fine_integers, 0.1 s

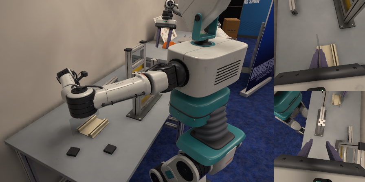R 480 -158 321, -15 32 -93, 90 43 0, 60. L 432 412 91, 17 -37 -91, -90 -43 0, 4. Base. Camera -417 710 682, 70 -52 -49, -60 -80 -1
48030,-15834,32143,-15082,-23791,-2786,5990,43161,41197,9090,24269,-15353,5145,420,0,0,0

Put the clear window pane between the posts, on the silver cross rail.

48030,-15837,32143,-15082,-23788,-2787,5990,43156,41193,9540,24263,-15348,5142,21,2,1,0
